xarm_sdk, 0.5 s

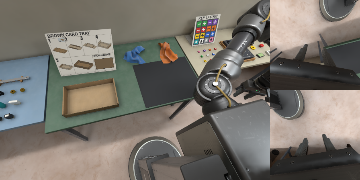R 457 -283 960, 0 0 -100, 99 17 0, 50. L 459 277 962, -1 0 -100, -86 50 1, 50. Base. Camera -257 130 1606, 16 45 -88, 96 -26 4
right.set_servo_cartesian([456.6, -283.2, 960.3, -179.9, 0.0, 99.9])
right.set_gripper_position(386)
left.set_servo_cartesian([459.2, 277.1, 962.1, 179.7, -0.2, -120.2])
left.set_gripper_position(388)
base.move(0.0, 0.0, 0.0)

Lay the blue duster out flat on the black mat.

right.set_servo_cartesian([455.2, -283.2, 961.1, -180.0, 0.0, 99.9])
left.set_servo_cartesian([457.8, 277.1, 962.9, 179.8, -0.2, -120.2])
base.move(8.8, 0.0, 1.4)
